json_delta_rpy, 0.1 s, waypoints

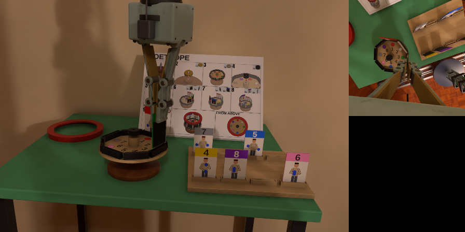R 603 492 171, 0 0 -100, -49 -87 0, 1. Camera -74 413 377, 95 6 -30, 7 -100 3

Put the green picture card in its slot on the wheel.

{"arm": {"position": {"x": 0.5, "y": 1.2, "z": -6.0}, "grip": 0.00}}
